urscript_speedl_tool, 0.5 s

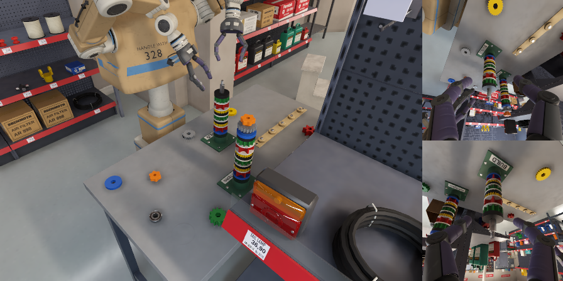R -17 477 906, 56 82 -16, 28 0 96, 74, tips 0 -46 146, 0 45 147. L 79 447 1048, -5 88 -47, 99 0 -10, 74, tips 0 46 146, 0 -45 147. Base. Camera 754, 0 65 76, 100 -1 0

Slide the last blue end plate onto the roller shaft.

speedl(in_tool([0.001, -0.001, -0.001, 0.00, 0.00, 0.00]), a=5) # right
rq_move(104) # right
set_thumb([0.000, 0.000, 0.000]) # right
set_index([0.000, 0.000, 0.000]) # right
speedl(in_tool([0.000, 0.000, 0.000, 0.00, 0.00, 0.00]), a=5) # left
rq_move(106) # left
set_thumb([0.000, 0.000, 0.000]) # left
set_index([0.000, 0.000, 0.000]) # left
set_base([0.000, 0.000, 0.000])
